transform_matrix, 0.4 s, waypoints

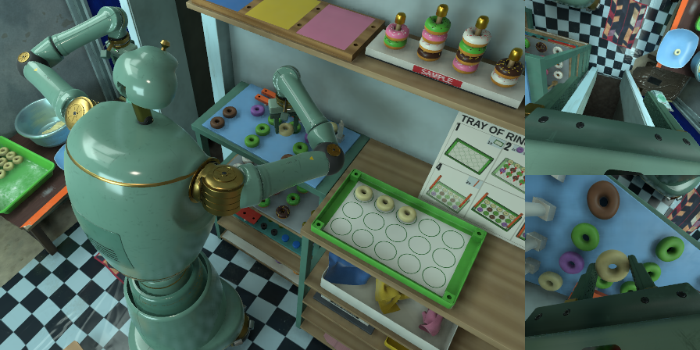R 537 -154 82, 1 1 -100, -66 75 0, 51. L 407 420 169, 0 0 -100, 1 100 0, 110. Base. Camera -355 -700 1105, 51 38 -77, 56 -83 -3
right matrix: -0.753 -0.658 0.006 0.537 -0.658 0.753 0.006 -0.154 -0.009 0.000 -1.000 0.082; gripper: 0.051
left matrix: -1.000 0.007 0.000 0.407 0.007 1.000 -0.003 0.420 0.000 -0.003 -1.000 0.169; gripper: 0.110
base: 0.000 0.000 0.000

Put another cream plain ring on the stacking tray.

right matrix: -0.752 -0.659 0.005 0.528 -0.659 0.752 0.005 -0.228 -0.007 0.001 -1.000 0.132; gripper: 0.048
left matrix: -1.000 0.007 0.001 0.407 0.007 1.000 -0.003 0.420 -0.001 -0.003 -1.000 0.169
